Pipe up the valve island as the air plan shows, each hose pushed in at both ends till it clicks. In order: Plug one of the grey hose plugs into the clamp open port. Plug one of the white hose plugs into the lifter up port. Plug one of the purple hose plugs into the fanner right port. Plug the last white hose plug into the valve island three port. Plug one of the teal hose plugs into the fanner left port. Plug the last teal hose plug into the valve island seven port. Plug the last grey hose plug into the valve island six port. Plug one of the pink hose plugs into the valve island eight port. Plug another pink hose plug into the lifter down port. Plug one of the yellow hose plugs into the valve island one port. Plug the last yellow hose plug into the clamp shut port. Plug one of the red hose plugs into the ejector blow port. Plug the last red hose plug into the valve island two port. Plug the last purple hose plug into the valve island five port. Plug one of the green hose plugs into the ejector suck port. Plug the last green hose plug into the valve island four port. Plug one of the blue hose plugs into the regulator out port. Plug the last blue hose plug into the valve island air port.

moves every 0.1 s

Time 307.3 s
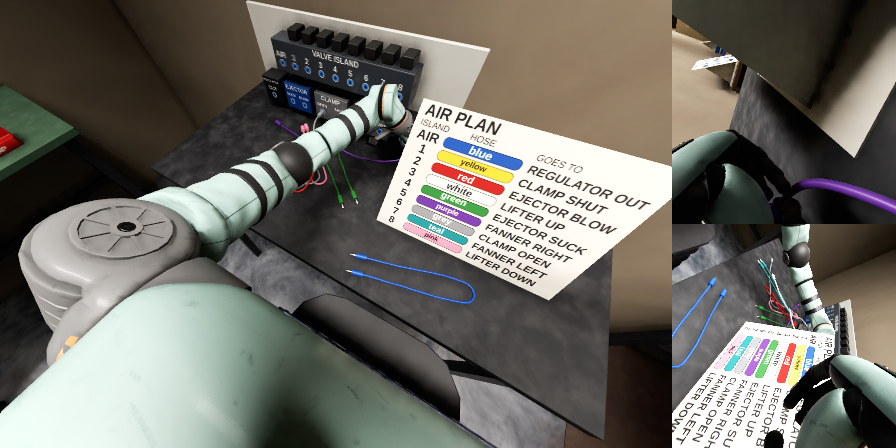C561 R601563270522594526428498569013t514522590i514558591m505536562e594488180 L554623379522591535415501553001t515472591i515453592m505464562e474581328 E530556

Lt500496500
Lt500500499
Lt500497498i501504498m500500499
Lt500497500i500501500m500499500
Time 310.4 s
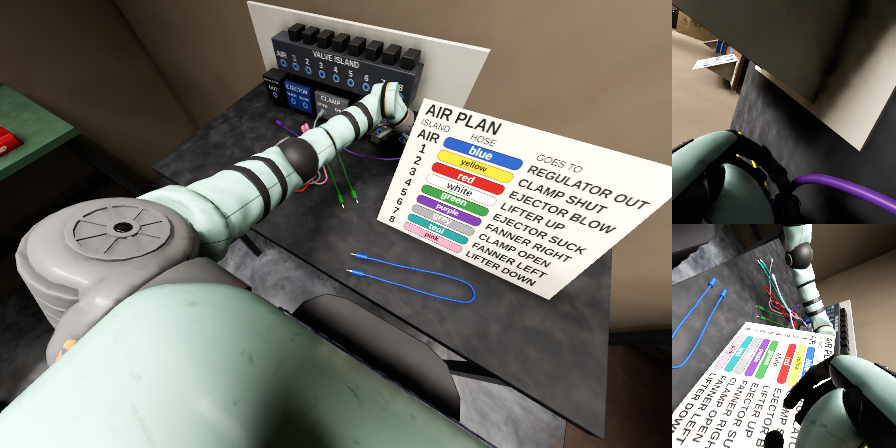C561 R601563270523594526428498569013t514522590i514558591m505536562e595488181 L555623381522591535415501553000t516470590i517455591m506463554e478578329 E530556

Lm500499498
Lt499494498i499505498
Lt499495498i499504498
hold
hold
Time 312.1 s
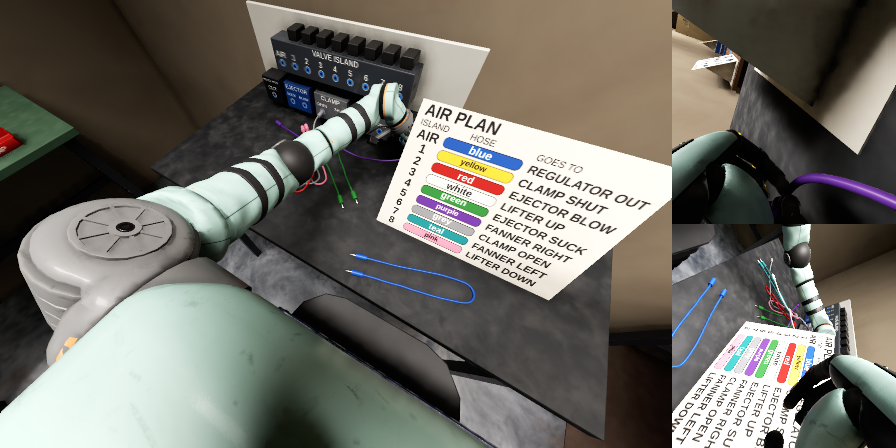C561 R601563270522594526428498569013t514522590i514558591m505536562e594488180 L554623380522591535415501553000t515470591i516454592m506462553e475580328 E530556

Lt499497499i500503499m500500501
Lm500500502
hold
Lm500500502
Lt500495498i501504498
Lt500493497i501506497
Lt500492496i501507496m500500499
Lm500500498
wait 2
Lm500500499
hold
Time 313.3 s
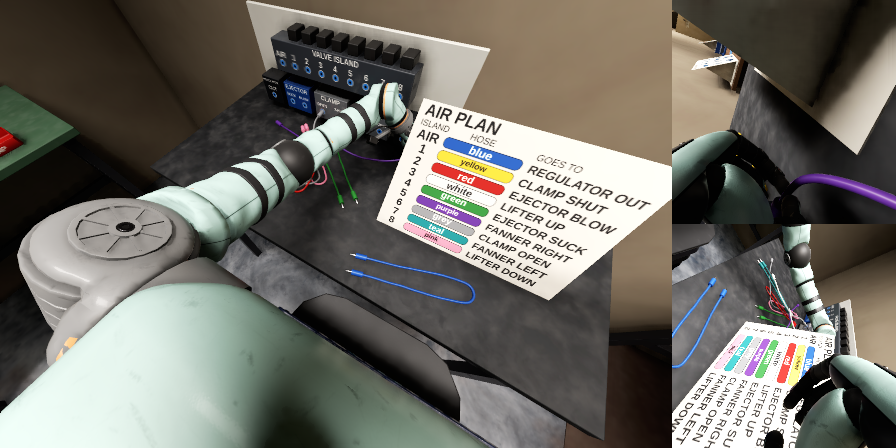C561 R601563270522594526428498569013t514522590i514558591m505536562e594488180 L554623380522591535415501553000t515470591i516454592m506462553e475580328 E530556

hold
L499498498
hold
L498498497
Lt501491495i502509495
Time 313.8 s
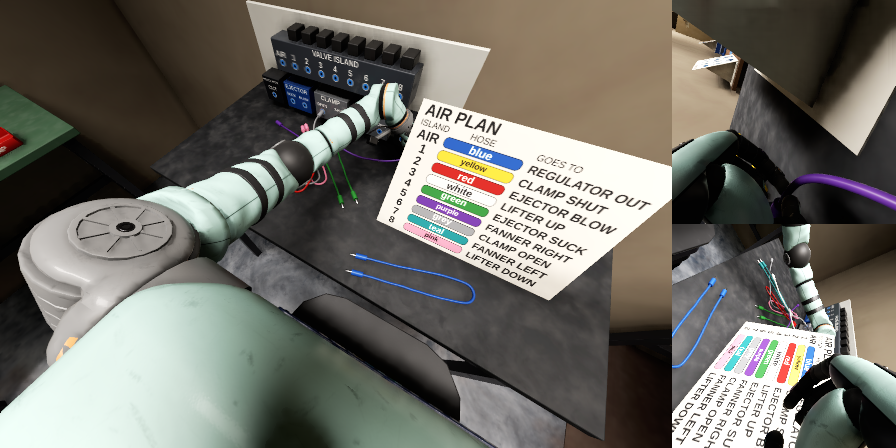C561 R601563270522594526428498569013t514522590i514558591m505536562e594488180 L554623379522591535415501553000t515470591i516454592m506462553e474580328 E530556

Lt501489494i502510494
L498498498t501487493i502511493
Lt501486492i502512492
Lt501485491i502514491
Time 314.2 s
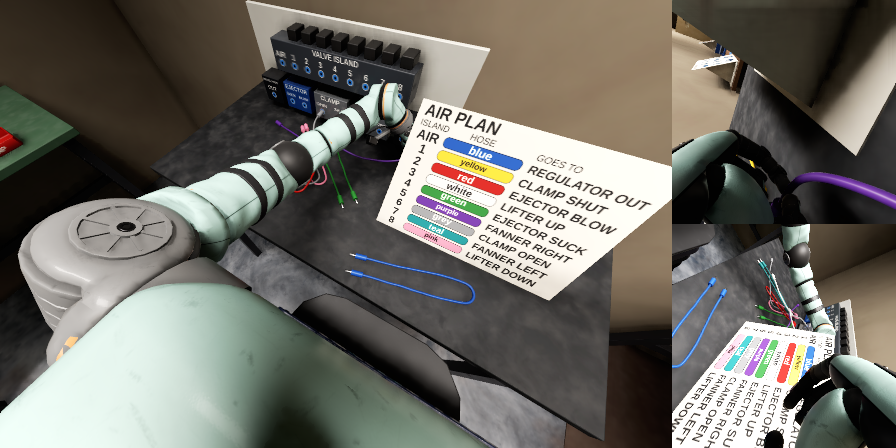C561 R601563269522594526428498569013t514522590i514558591m505536562e594488179 L554623379522591535415501553000t516469591i517454592m506462553e474580328 E530556

Li502514490
hold
Lt502485491
hold
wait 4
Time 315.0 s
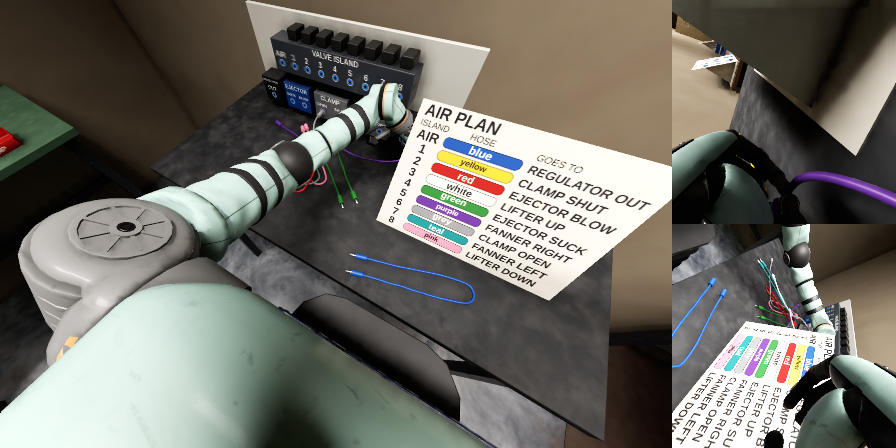C561 R601563269522594526428498569013t514522590i514558591m505536562e594488179 L554623379522591535415501553000t515469590i516454592m506462553e474580328 E530556

hold
Lt501485491
Lt501490494i502509494m500500502
Lt500501498i500497498m500500505
Lt499509500i499488500m499501509
Lt499512501i499487500
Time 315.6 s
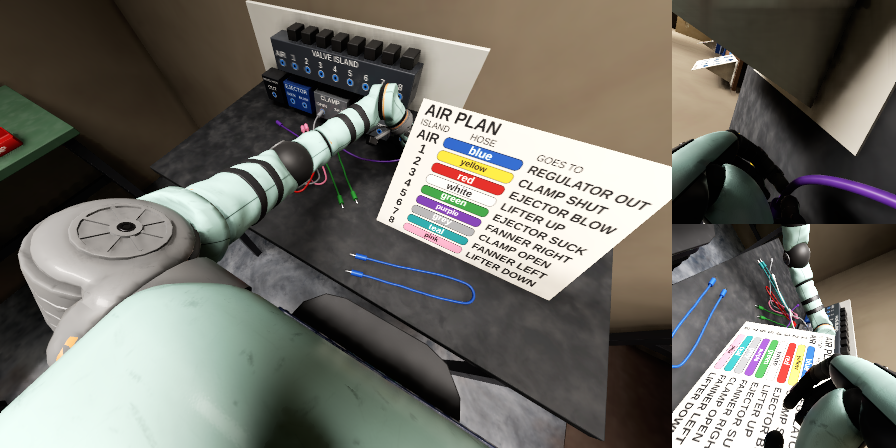C561 R601563269522594526428498569013t514522590i514558591m505536562e594488179 L554623379522591534415501553002t515471590i515451591m506463558e474580328 E530556

L499498499t499512502
Lt499505500i499496500
Lt500500499
hold
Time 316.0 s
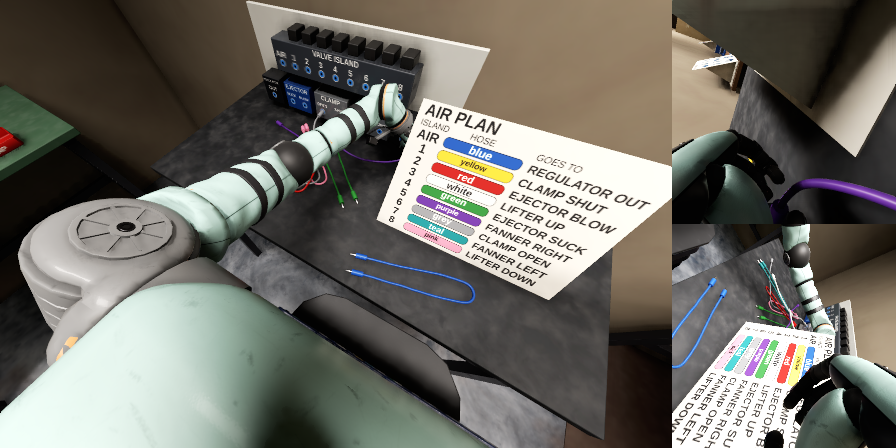C561 R601563270522594526428498569013t514522590i514558591m505536562e594488180 L554623379522591535415501553016t514481591i514441591m505464562e474580329 E530556

hold
L498497499
L497492498500499500500
L497485496
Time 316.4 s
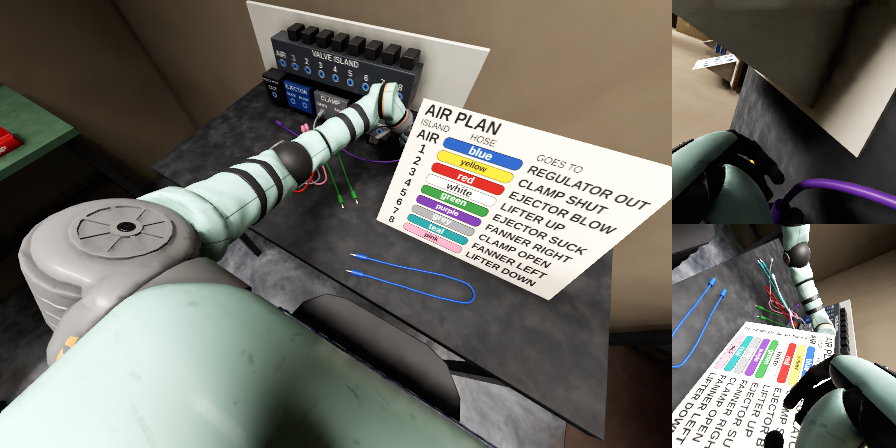C561 R601563270522594526428498569013t514522590i514558591m505536562e594488180 L554623379522591535415501552015t514480590i514441591m505464562e473580329 E530556

L495479495500498500500
L492474495500497500500
L487474494499497500500
L483477493498497501500
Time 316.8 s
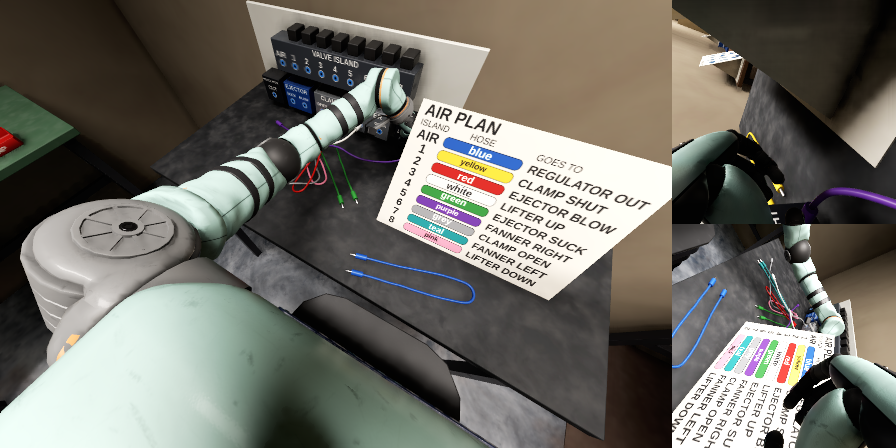C561 R601563270522594526428498569013t514522590i514558591m505536562e594488180 L551612377520591535413501549015t514480590i514441591m505464562e466580331 E530556

L480480493499497501500
L479482492499497500500
L479485492498498500500
L480488494498498501500
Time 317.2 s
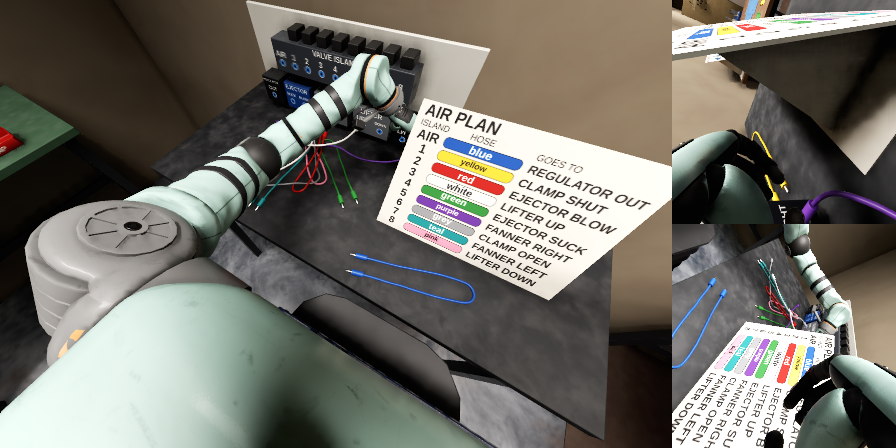C561 R601563270522594526428498569013t514522590i514558591m505536562e595488180 L542605374518592535411500545015t514480590i514441591m505464562e456580332 E530556

L484492495
L488495496
L493497497
hold
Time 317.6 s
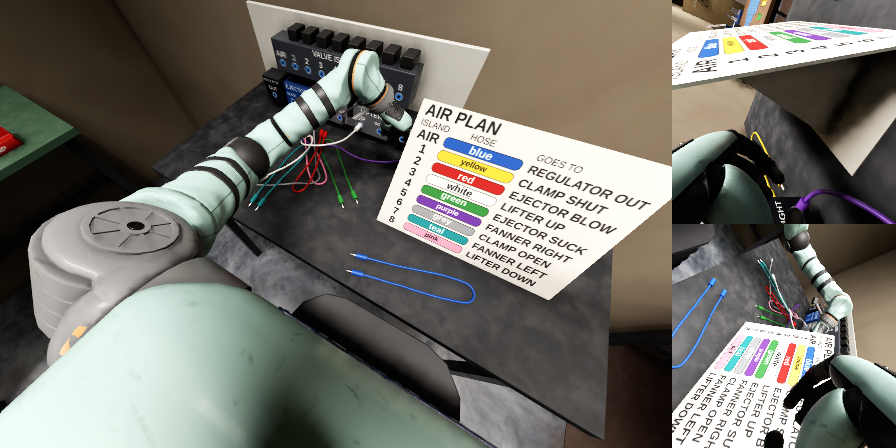C561 R601563270522594526428498569013t514522590i514558591m505536562e595488180 L537603372517592534410500543015t514480590i514441591m505464562e451580332 E530556

L499498499
hold
hold
B500504500
B501511501
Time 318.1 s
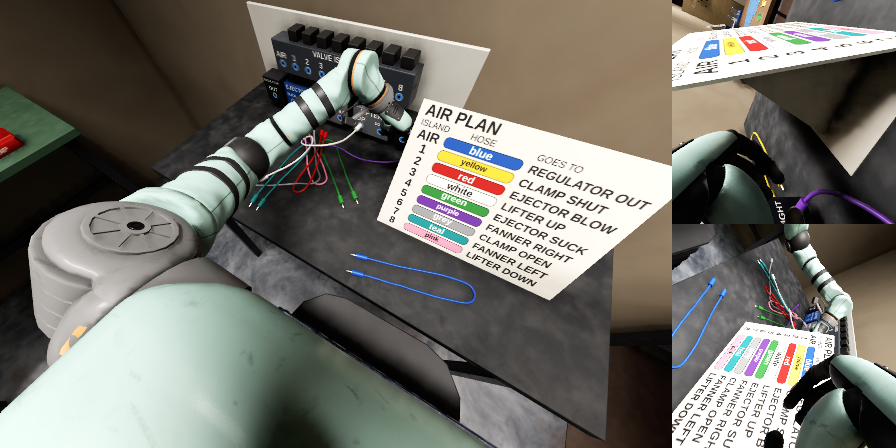C561 R601563270522594526428498569013t514522590i514558591m505536562e594488180 L536602372516593534410500544015t514480590i514441591m505464562e451580333 E530556

B501519501
B501527501
L495500502500499499500 B501535502
B502542503
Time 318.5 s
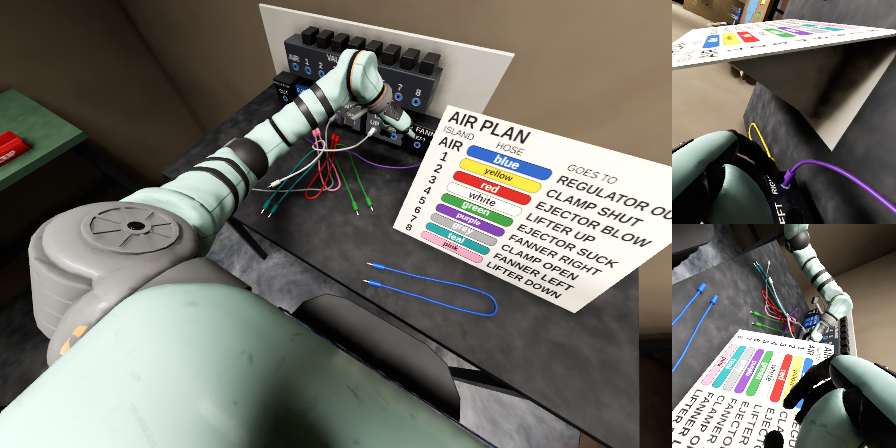C561 R601563270522594526428498569013t514522590i514558591m505536562e595488179 L536603373517592534410500543015t514480590i514441591m505464562e452581331 E530556

B502549503
B502554503
B502559504
B502563504
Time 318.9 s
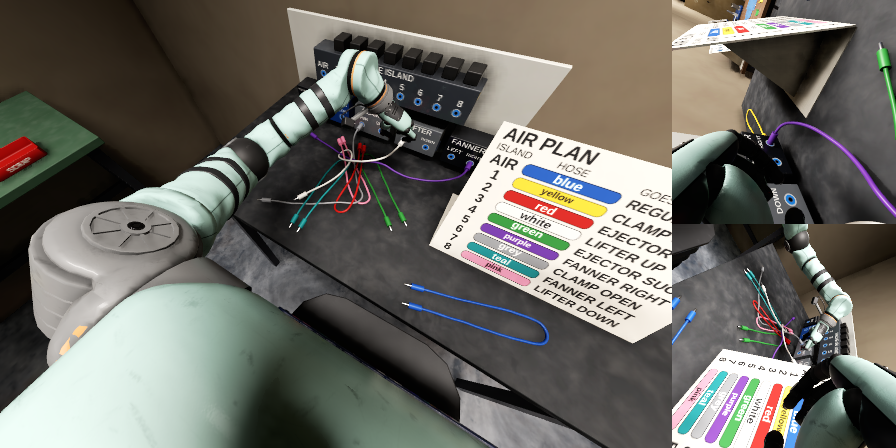C561 R601563270522594526428498569013t514522590i514558591m505536562e597488178 L536603372517592534410500543015t514480590i514441591m505464562e454581331 E530556

B503566504
B503568504
B502568504
B502568504
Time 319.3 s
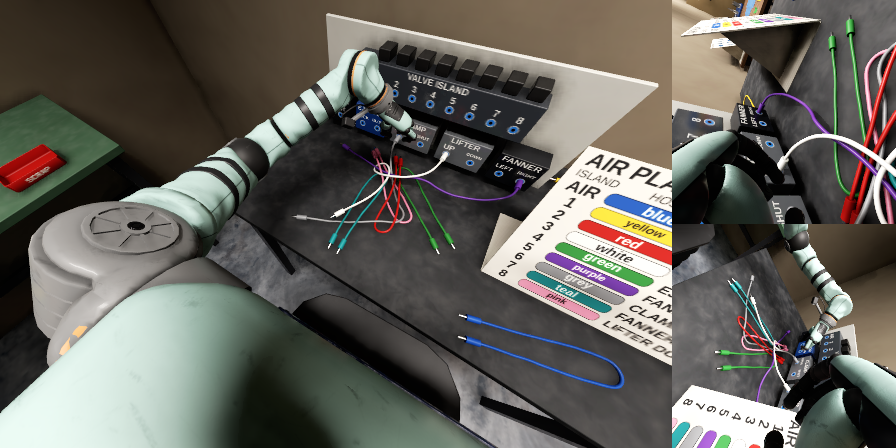C561 R601563270522594525428498569013t514522590i514558591m505536562e598488177 L537603372517592534410501543015t514480590i514441591m505464562e455581330 E530556

B503567504
B503565504
B502561504
B502557504
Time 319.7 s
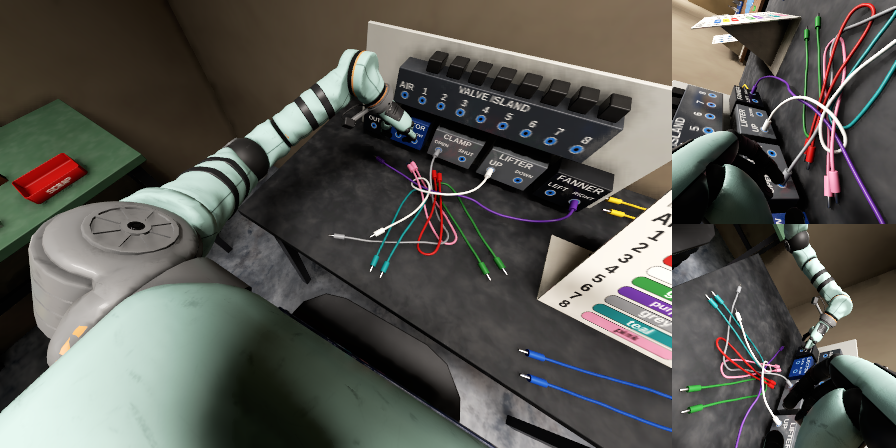C561 R601563270523594525428499569013t514522590i514558591m505536562e598488177 L537603372517592534410501543015t514480590i514441591m505464562e455581330 E530556

B502552503
B502545503
B502539503
B501532502
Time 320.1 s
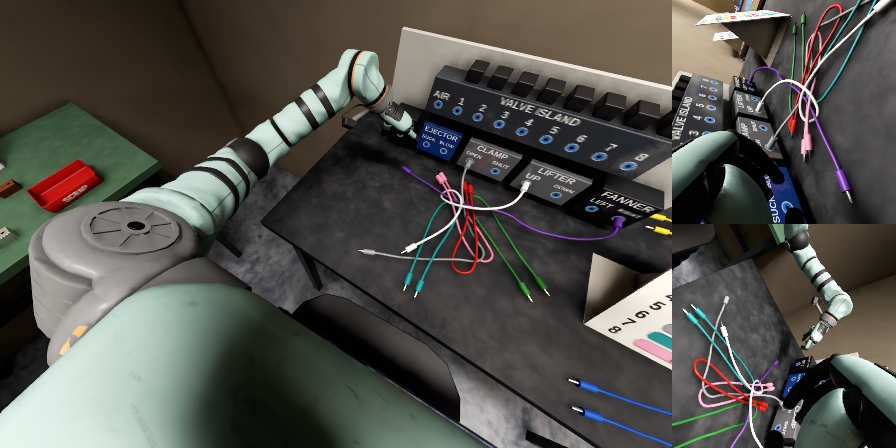C561 R601563269523594525428499569013t514522590i514558591m505536562e597488178 L537603372517592534410501543015t514480590i514441591m505464562e454581331 E530556

B501524501
B501516501
B500507500
hold
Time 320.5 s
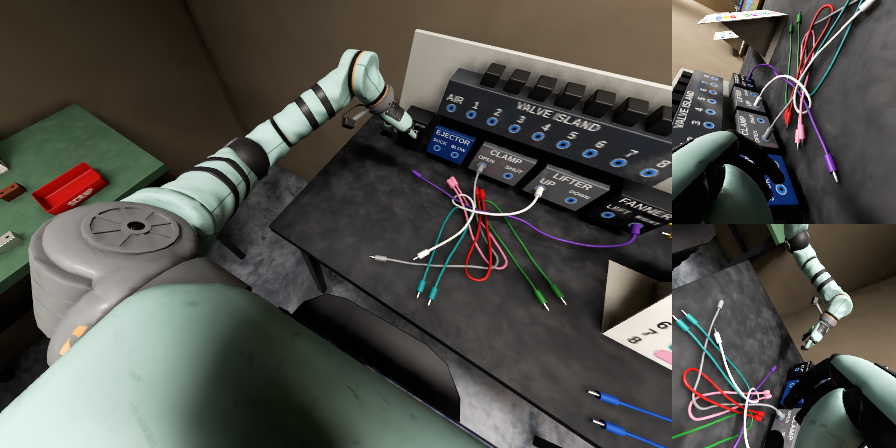C561 R602562269523594525428499569013t514522590i514558591m505536562e596488179 L537603372517592534410501543015t514480590i514441591m505464562e452581331 E530556

hold
hold
hold
hold
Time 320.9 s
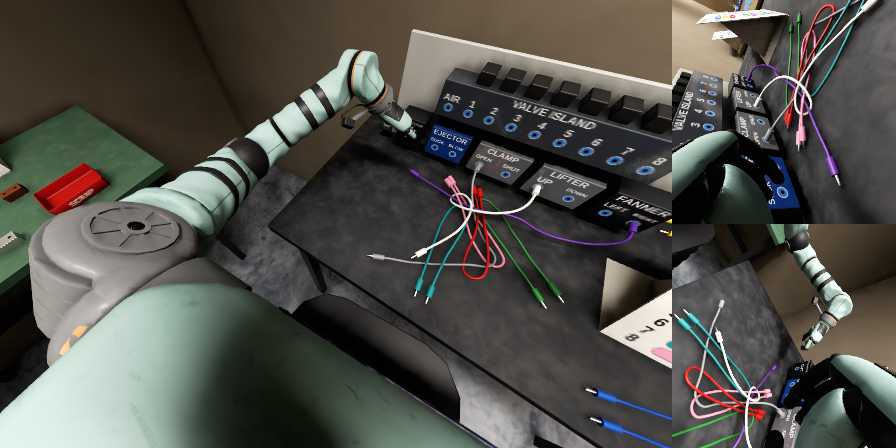C561 R601563270522594526428498569013t514522590i514558591m505536562e594488180 L536603372517592534410500543015t514480590i514441591m505464562e451581332 E530556

L498498500
hold
hold
hold
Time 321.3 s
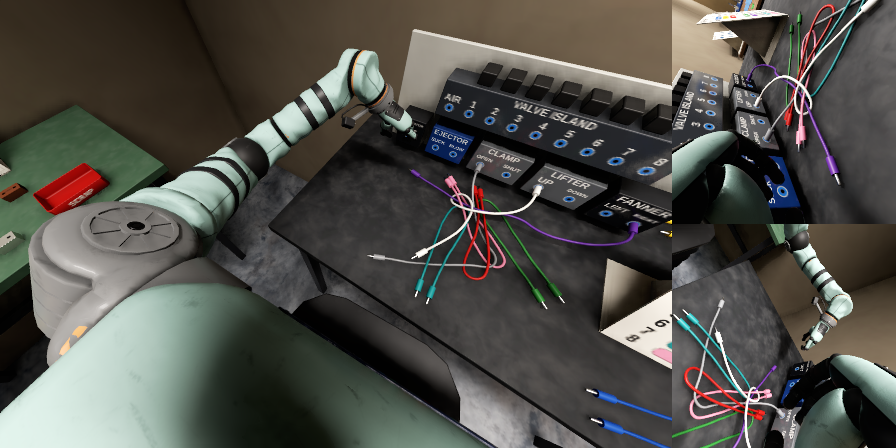C561 R601563270522594526428498569013t514522590i514558591m505536562e595488180 L537602372517592534410500543015t514480590i514441591m505464562e451581332 E530556

L500498498
L504497496500502498500
L511495492500505495500e504498501
L517493487499508493500e505495502
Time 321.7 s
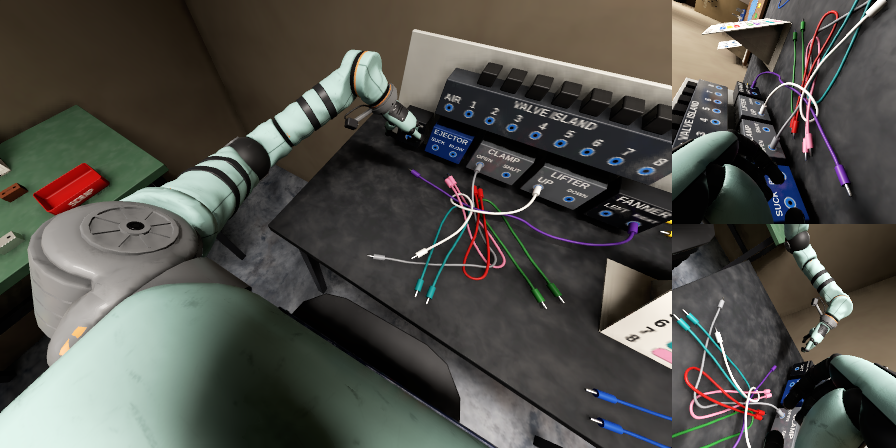C561 R601563270523594526428498569013t514522590i514558591m505536562e595488180 L541601370523591533412505548015t514480590i514441591m505464562e452580332 E530556

L523490481499510491500e507495502
L529487476498511488500e508495502
L532483472497512485500e509494503
L534480470496512482500e510494503
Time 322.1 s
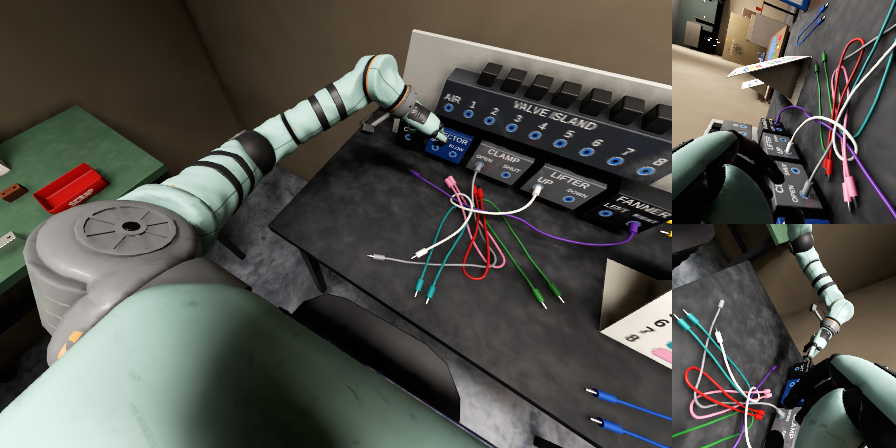C561 R601563270522594526428498569013t514522590i514558591m505536562e595488180 L555595359545586524424523561015t514480590i514441591m505464562e455578334 E530556

L536477468495511480500e512492503
L536475468493509480500e513491502
L535473470491506480500e514491502
L534473473490502480500e514490502
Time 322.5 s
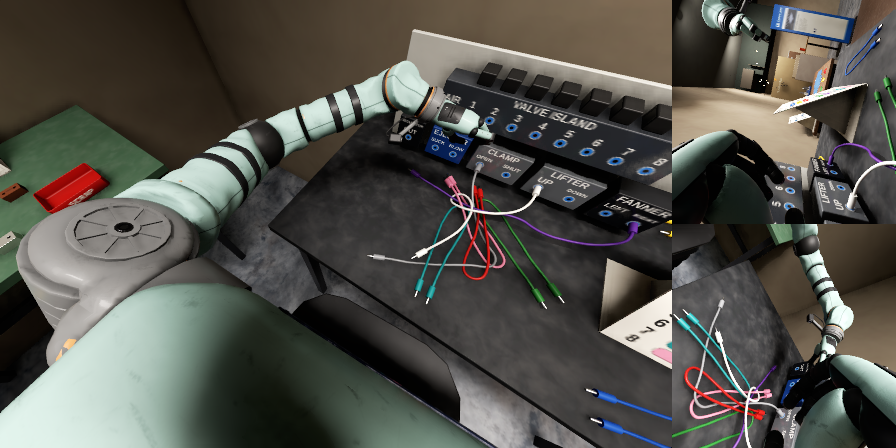C561 R601563270522594526428498569013t514522590i514558591m505536562e595488180 L572584345571570509442550565015t514480590i514441591m505464562e461573335 E530556

L532475479489498482500e514489502
L529479487488494485500e515489501
L527487495488489490500e515489501
L524494502488485494500e514489501
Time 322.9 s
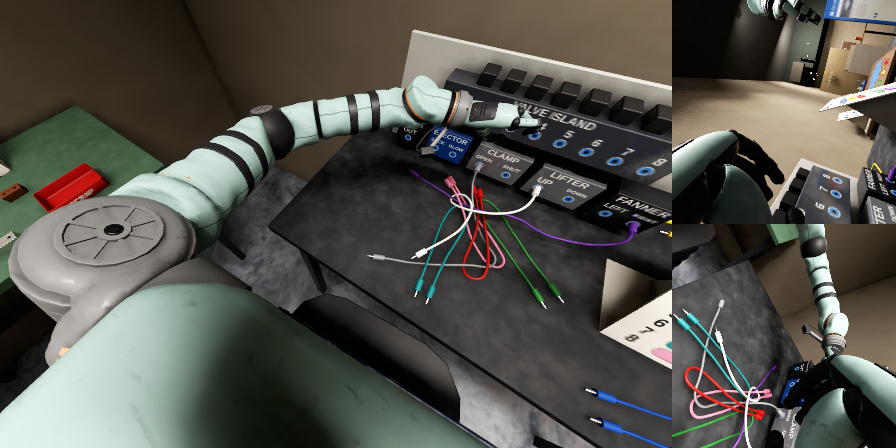C561 R601563270522594526428498569013t514522590i514558591m505536562e595488180 L586577341582557507447570547015t514480590i514441591m505464562e467567336 E530556

L520504507488483499500e514489501
L516513512490481505500e513488500
L510522516492480509500
L503529517493480513500e511486500
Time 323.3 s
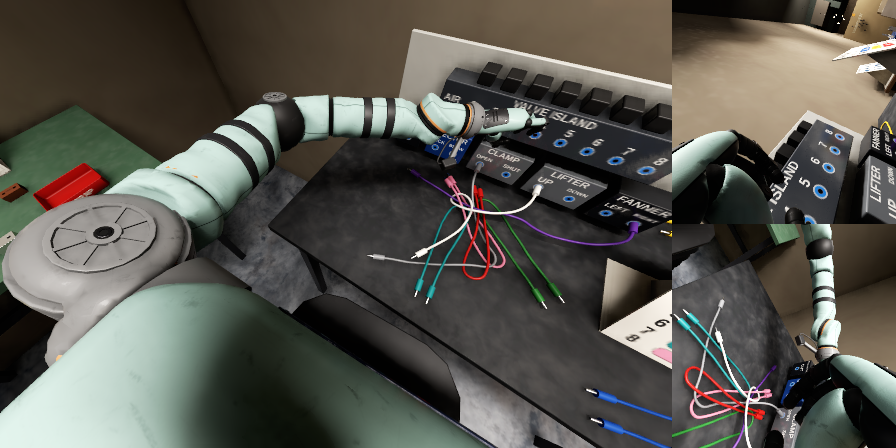C561 R601563270522594526428498569013t514522590i514558591m505536562e594488180 L592585347572566520431570519015t514480590i514441591m505464562e472562336 E530556

L497533516494481517500e511485500
L491535515495483520500e510487499
L485535512496485520500e509487499
L482533510497487520500e509487499
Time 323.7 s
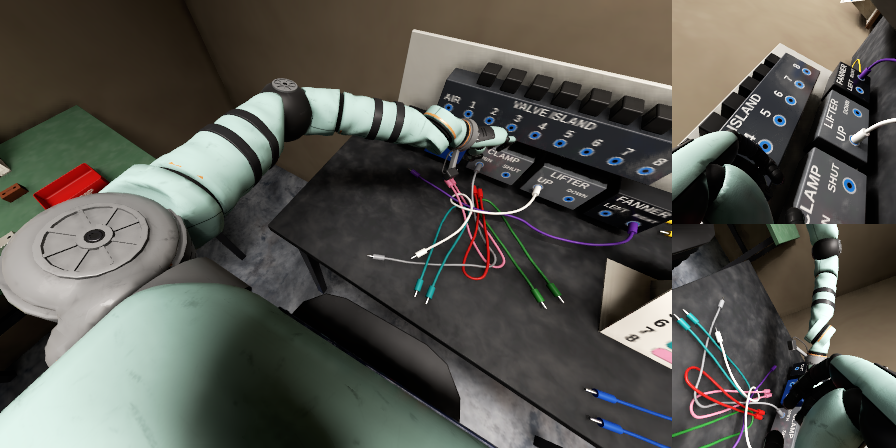C561 R601563270522594526428498569013t514522590i514558591m505536562e594488180 L587602354544585529412547495015t514480590i514441591m505464562e476557336 E530556

L480529508498489519500e508489499
L480523505498491518500e507490499
L482518502498494515500
L485513501498496512500
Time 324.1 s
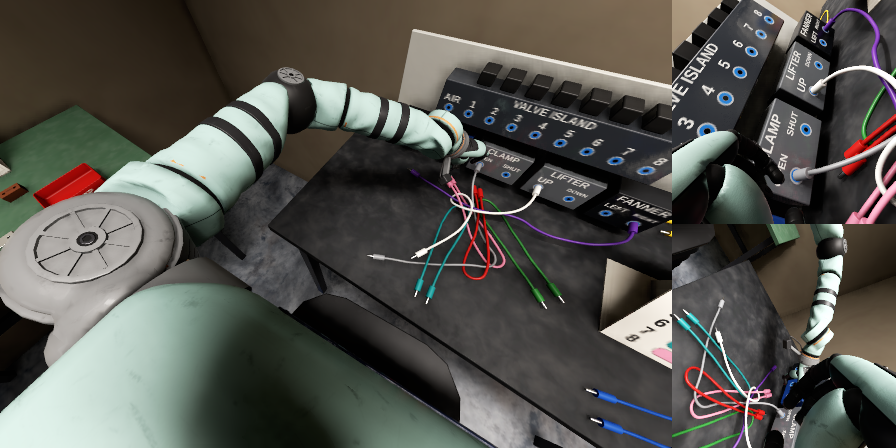C561 R601563270522594526428498569013t514522590i514558591m505536562e594488180 L579613356518594530404524483015t514480590i514441591m505464562e479553336 E530556

L489508501499497508500
L494503500500498504500
L497500499
L498499499
hold
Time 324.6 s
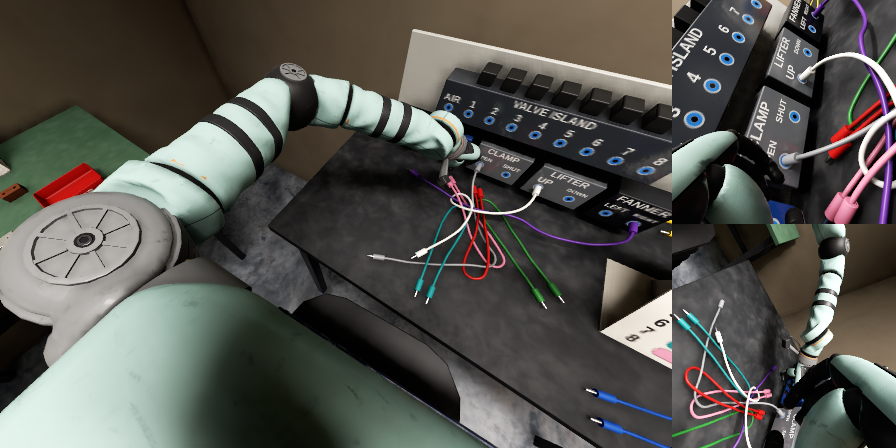C561 R601563270522594526428498569013t514522590i514558591m505536562e594488180 L576615356512595530404519481015t514480590i514441591m505464562e480551336 E530556

hold
L501503499t500497500i500503500
L503508497500501499500t501495500i501505500
L504513497500501497500
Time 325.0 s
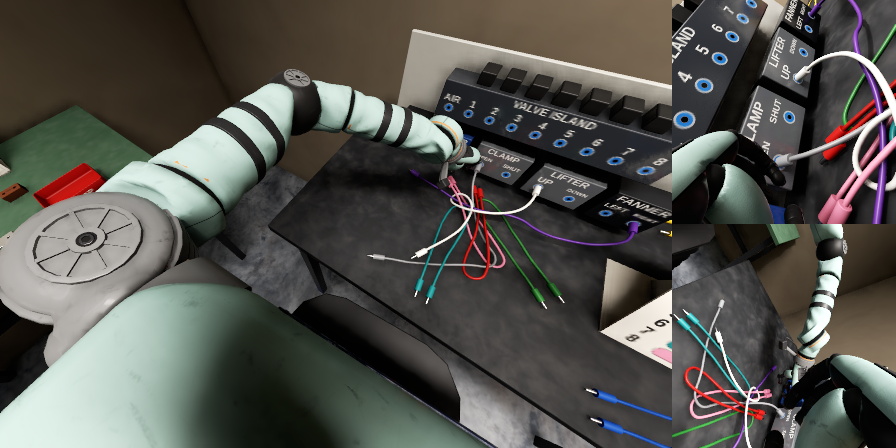C561 R601563270522594526428498569013t514522590i514558591m505536562e594488180 L577617356513595530404519481012t514478590i514443591m505464562e481553335 E530556

L504517497500501496500t500497499i500503499
L503518497501501496500t500501500i500501500
L501518498501501497500t499501500i500503499
L500517498501501497500t500495498i501508497m500500498
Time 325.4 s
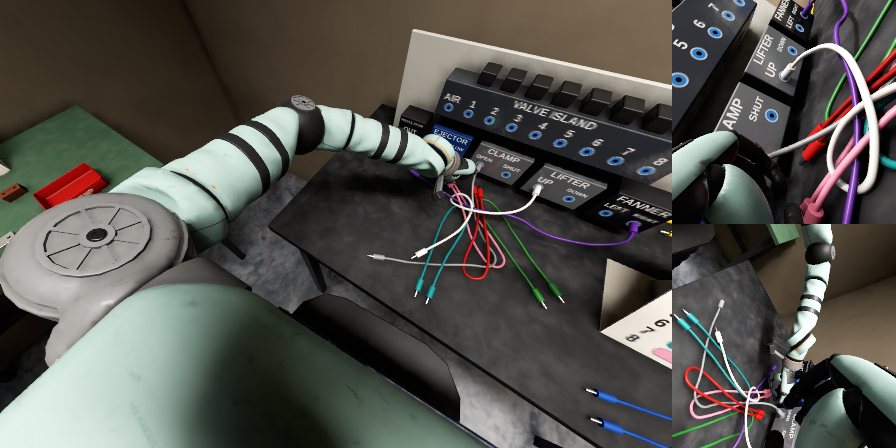C561 R601563270522594526428498569013t514522590i514558591m505536562e594488180 L580626355518594530404524483008t514476590i515447591m505464562e481562333 E530556

L499515499501501497500t500499500i500501500m501500500
L499511499t501495499i501504499m500500499
L499507500t500502502i499496502m500500502
L499503499t500502501
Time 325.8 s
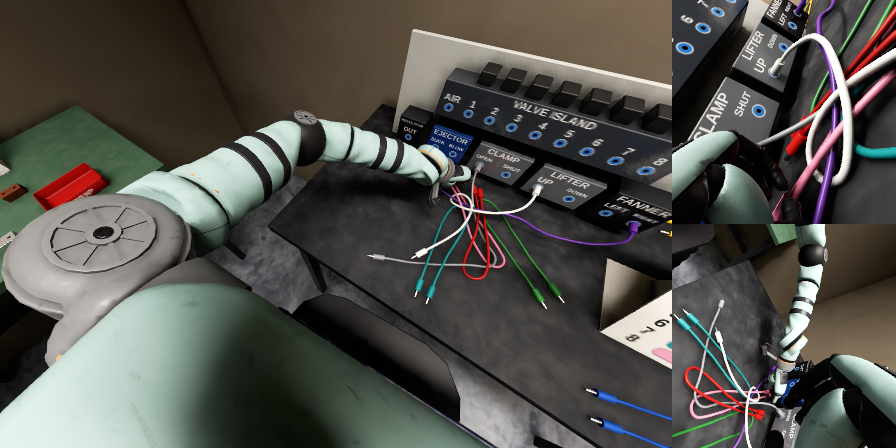C561 R601563270522594526428498569013t514522590i514558591m505536562e594488180 L580632354521593530405526484004t515473590i515448591m505464562e481567331 E530556

hold
hold
Lt500502501
hold
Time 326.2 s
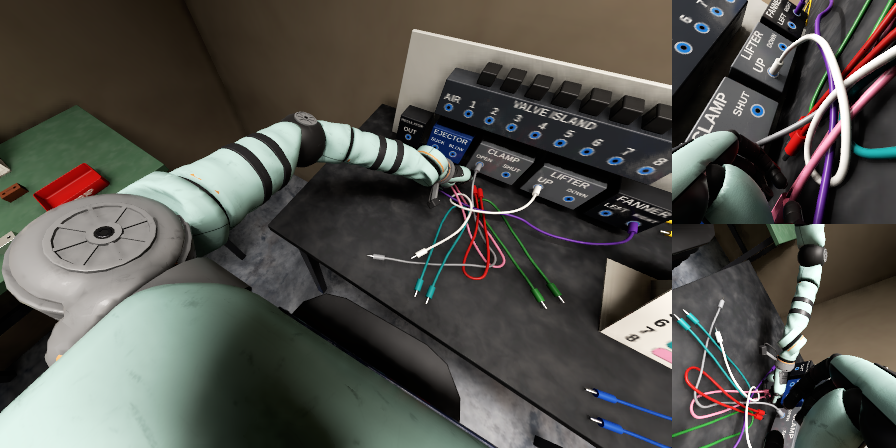C561 R601563270522594526428498569013t514522590i514558591m505536562e594488180 L580632354520593530405526484007t515475590i515446592m505464563e481568331 E530556

hold
hold
hold
hold
L498500500
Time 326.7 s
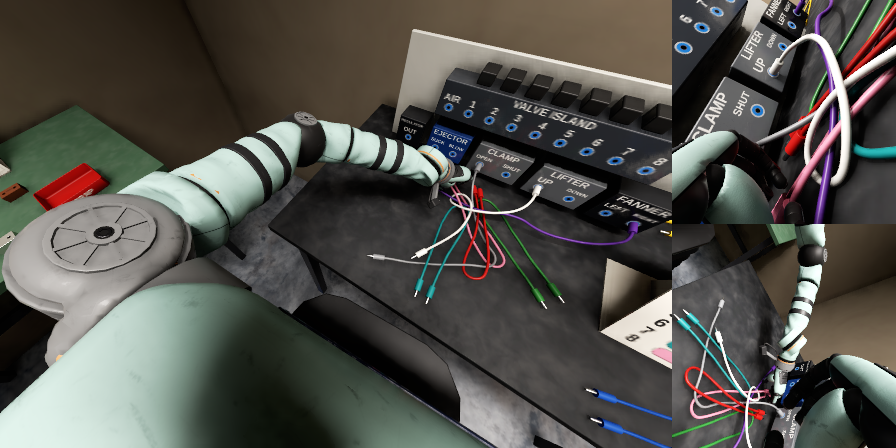C561 R601563270522594526428498569013t514522590i514558591m505536562e594488180 L580632354520593531405526484008t515475591i515446592m505464563e481568331 E530556

L498501500t499500500
L498501500
L498502500
L498501500
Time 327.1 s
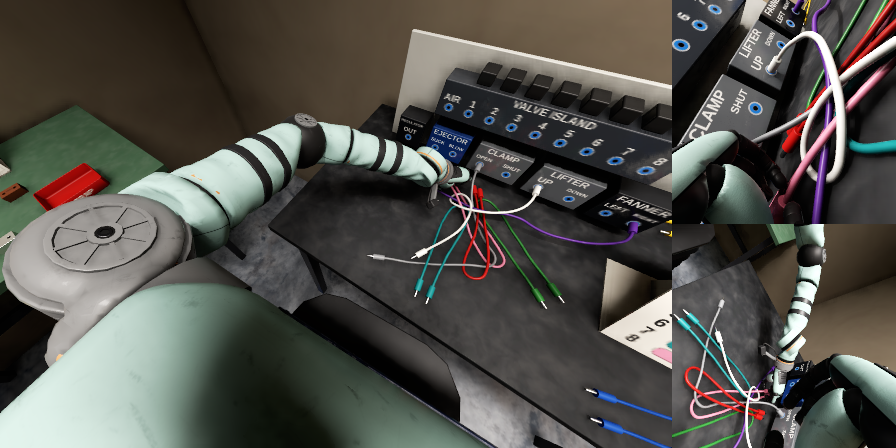C561 R601563270522594526428498569013t514522590i514558591m505536562e594488180 L580633355520593530405526484008t514475591i515446592m505464563e481569331 E530556

L498500501
L498500503
L498500504t500501500
L498500504
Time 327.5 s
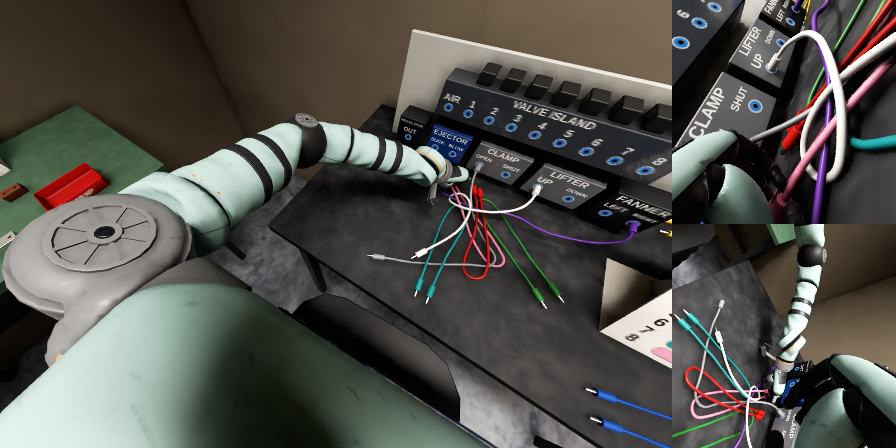C561 R601563270522594526428498569013t514522590i514558591m505536562e594488180 L579633356520593530405526484007t515475591i515446592m505464563e482568331 E530556

L499499500
hold
L498500499
hold
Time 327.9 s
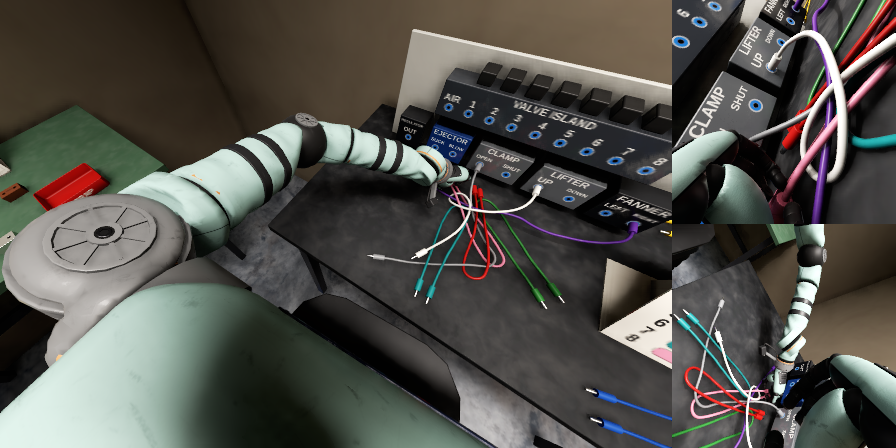C561 R601563270522594526428498569013t514522590i514558591m505536562e594488180 L579633356520593530405526484008t514475590i515446592m505464563e482568331 E530556

hold
hold
hold
hold
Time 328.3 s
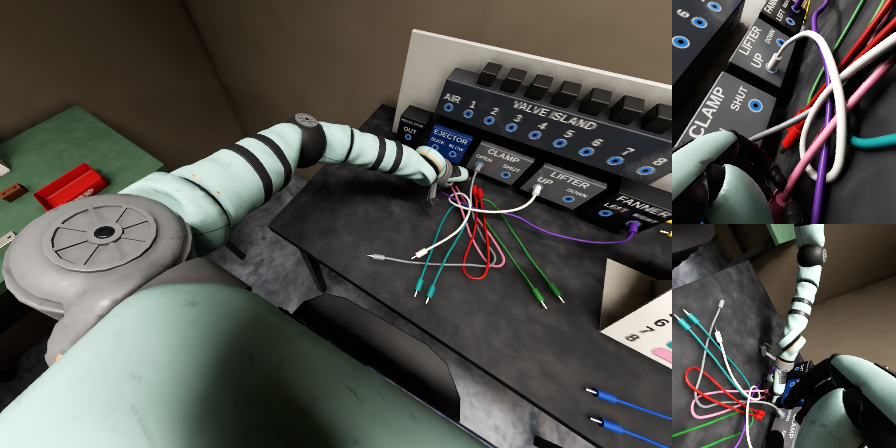C561 R601563270522594526428498569013t514522590i514558591m505536562e594488180 L579633356520593530405526484007t514475590i515446592m505464563e481568331 E530556

Lt500501500
hold
L498499501
L498499502
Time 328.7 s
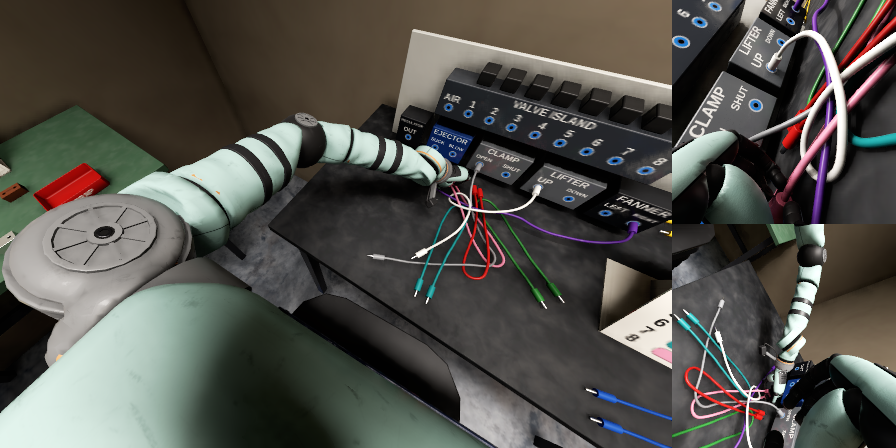C561 R601563270522594526428498569013t514522590i514558591m505536562e594488180 L579633356520593530405526484007t515475590i515446592m505464563e481568331 E530556

L498499503
L498500504
hold
L498500502
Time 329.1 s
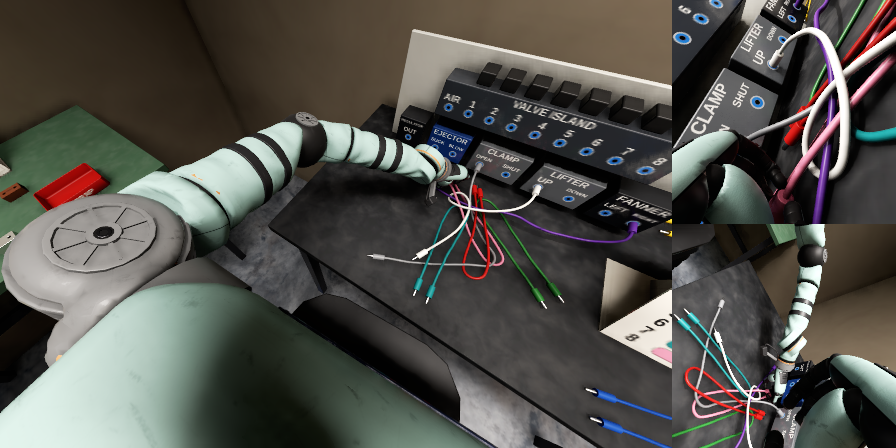C561 R601563270522594526428498569013t514522590i514558591m505536562e594488180 L579633357520593530405526484007t515475590i515446592m505464563e482568331 E530556

hold
hold
Lt499501501
hold
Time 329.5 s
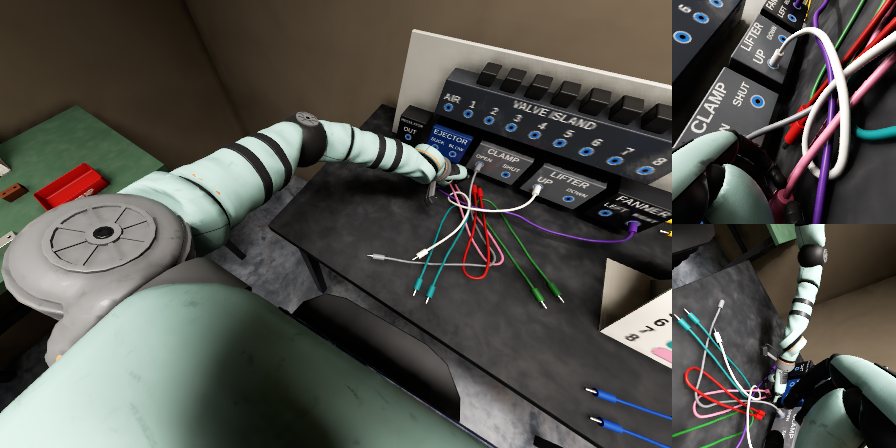C561 R601563270522594526428498569013t514522590i514558591m505536562e594488180 L579633357520593530405526484008t515475590i515446592m505464563e482568331 E530556

Lt499499501i500502500
Lt499496500i500505500
L498499501i501505500
Lt500496500i501505500
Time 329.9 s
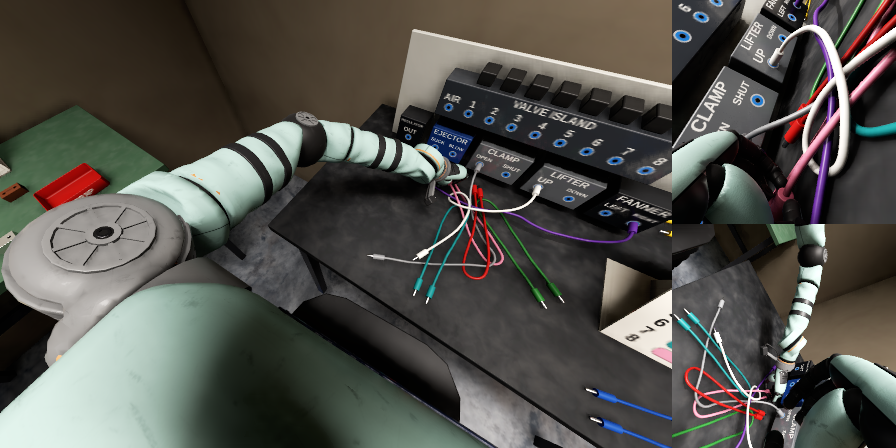C561 R601563270522594526428498569013t514522590i514558591m505536562e594488180 L579633358520593530405526484003t514473591i515449592m505464563e482568331 E530556

Lt500500499i500502499
Lt501496497i501506497m500500498
Lt501492496i502509495m500500497
Lt501491496i502510495
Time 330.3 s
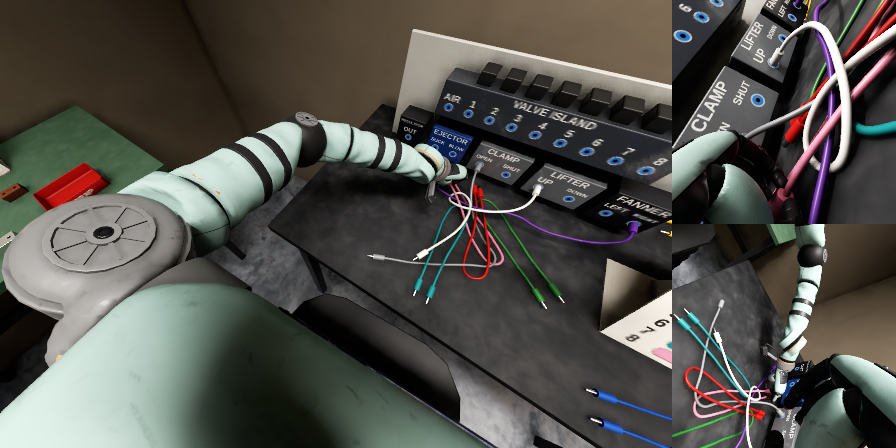C561 R601563270522594526428498569013t514522590i514558591m505536562e594488180 L579633358520593531405526484002t515472590i516451591m505464560e482568331 E530556

Lt501491496m500500497
hold
Lm500500497
hold
hold
